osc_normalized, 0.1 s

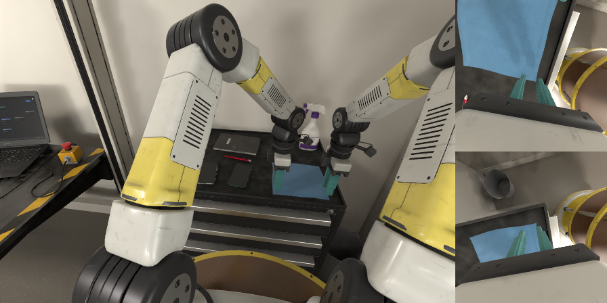R 571 -250 42, 0 0 -100, -100 0 0, 28. L 571 -76 42, 0 0 -100, -100 0 0, 28. Camera -47 12 572, 83 12 -55, 15 -99 0

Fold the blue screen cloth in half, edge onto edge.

[-0.003, -0.003, -0.049, 0.000, 0.000, 0.000, 0.49, 0.000, 0.000, -0.046, 0.000, 0.000, 0.000, 0.49]
